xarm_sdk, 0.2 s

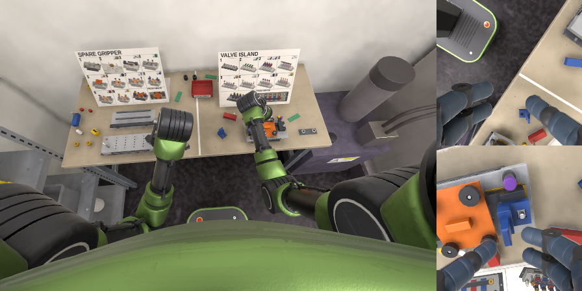R 557 -224 148, 23 -1 -97, 11 99 1, 24, tips 0 -21 146, 12 20 146, -12 20 147. L 382 114 348, -1 0 -100, 89 46 -1, 32, tips 0 25 146, 12 -24 146, -12 -24 147. Base. Head -4 67. Camera 92 -4 965, 39 -3 -92, -7 -100 0
right.set_servo_cartesian([556.7, -224.5, 148.2, 179.1, 13.5, 173.4])
right.set_gripper_position(163)
right.move_thumb(0.0, -21.1, 145.6)
right.move_index(11.5, 20.2, 146.4)
right.move_middle(-11.5, 20.0, 146.9)
left.set_servo_cartesian([381.7, 114.4, 348.5, -179.7, -0.2, 117.7])
left.set_gripper_position(214)
left.move_thumb(0.0, 24.9, 145.7)
left.move_index(11.5, -24.1, 146.2)
left.move_middle(-11.5, -23.6, 146.5)
base.move(0.0, 0.0, 0.0)
head.move(-4.1, 66.7)

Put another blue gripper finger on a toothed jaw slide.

right.set_servo_cartesian([557.0, -212.9, 167.6, 168.0, 22.7, 151.3])
right.set_gripper_position(173)
right.move_thumb(0.0, -22.1, 145.6)
right.move_index(11.5, 20.5, 146.4)
right.move_middle(-11.5, 20.5, 146.9)
left.set_servo_cartesian([381.2, 114.3, 348.7, -179.7, -0.2, 117.7])
left.set_gripper_position(215)
left.move_thumb(0.0, 25.4, 145.7)
left.move_index(11.5, -23.4, 146.1)
left.move_middle(-11.5, -23.9, 146.6)
base.move(0.1, 0.1, 0.0)
